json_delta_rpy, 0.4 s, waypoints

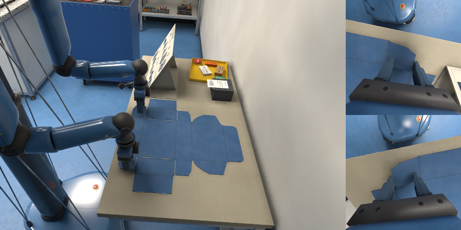R 380 -111 910, 0 4 -100, 4 100 4, 50. L 394 230 911, 0 -4 -100, 3 100 -4, 51. Base. Camera 515 -675 1677, 4 75 -67, 100 1 6

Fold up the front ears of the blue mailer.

{"right": {"position": {"x": 8.4, "y": -23.7, "z": 5.1}, "rotation": {"roll": 1.9, "pitch": 0.0, "yaw": 4.1}, "grip": 0.51}, "left": {"position": {"x": -17.0, "y": -34.9, "z": 3.9}, "rotation": {"roll": -1.2, "pitch": 0.3, "yaw": 3.8}, "grip": 0.51}, "base": {"forward": -0.2, "left": 0.0, "turn_left": 0.0}}
